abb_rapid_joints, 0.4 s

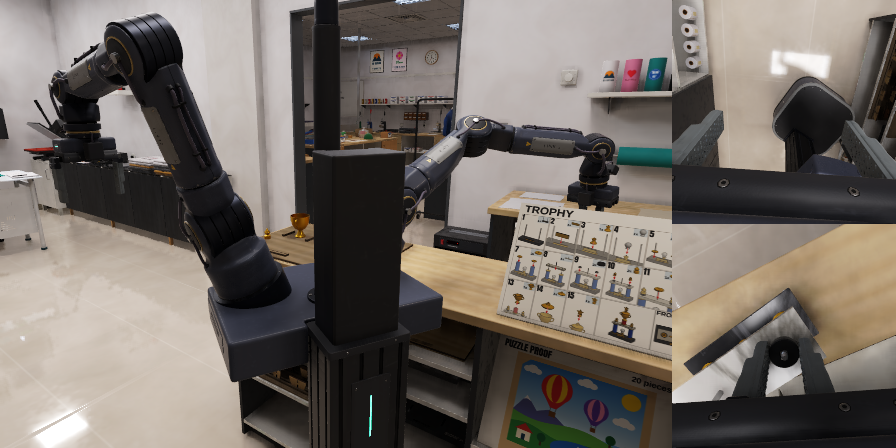R joints 76 44 -69 56 61 79 -49, -69 -784 1047, 3 -17 -98, -98 -18 0, 27. L joints 10 -11 -17 100 -21 81 4, 277 439 1184, 0 0 -100, 50 -86 0, 110. Torso joints 590. Base. Camera -768 320 1361, 88 -40 -27, -42 -91 0
T_ROB_R: MoveAbsJ [76.5,43.6,-68.6,56.3,61.0,78.5,-49.2], vmax, fine, tool0;
T_ROB_R: g_MoveTo 26.9;
T_ROB_L: MoveAbsJ [10.3,-10.5,-17.4,100.2,-21.1,80.7,4.2], vmax, fine, tool0;
T_ROB_L: g_MoveTo 110.0;
Set_torso [589.9];
Set_base [0.0,0.0,0.0];

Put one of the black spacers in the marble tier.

T_ROB_R: MoveAbsJ [76.7,43.8,-68.2,56.6,61.3,78.3,-49.4], vmax, fine, tool0;
T_ROB_R: g_MoveTo 38.9;
Set_base [0.1,0.0,0.0];
